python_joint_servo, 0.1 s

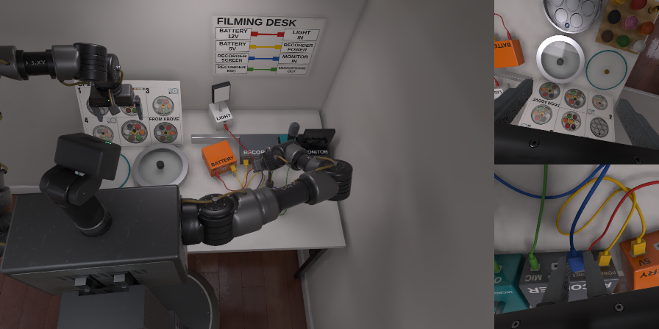R joints 63 73 -98 104 -36 -19 99, 458 -475 91, 36 8 -93, -20 98 1, 19. L joints 131 2 -106 98 -69 39 -172, 457 10 474, 0 0 -100, 0 100 0, 110. Torso joints 942. Base. Camera -246 -240 1381, 49 -12 -87, -11 -99 8
right.servo_j([1.093, 1.278, -1.703, 1.818, -0.634, -0.339, 1.730])
right.gripper.move(0.019)
left.servo_j([2.287, 0.028, -1.854, 1.707, -1.204, 0.675, -3.006])
left.gripper.move(0.110)
torso.move(0.942)
base.move(0.000, 0.000, 0.000)

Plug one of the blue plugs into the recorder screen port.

right.servo_j([1.048, 1.213, -1.697, 1.702, -0.618, -0.373, 1.859])
right.gripper.move(0.010)
left.servo_j([2.287, 0.028, -1.854, 1.708, -1.204, 0.675, -3.006])
